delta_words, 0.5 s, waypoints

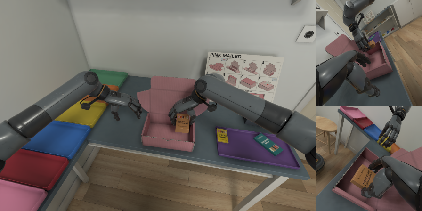R 111 503 461, 9 100 -2, -98 9 17, 53, tips 16 13 123, 27 82 124, 6 83 124, -16 83 121. L -135 480 473, 17 99 2, -98 17 -10, 80, tips 17 2 124, 28 -95 125, 6 -95 125, -17 -95 121. Base. Head 9 41. Camera 1403, 0 66 75, 100 0 0

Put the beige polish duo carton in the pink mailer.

R left 15 down 51 away 2 tipaway 0 close 15t501516498i499491499m500495499r500497500 L right 0 close 1t500500500i500500500m500501500r500500500 B500500500 E500500
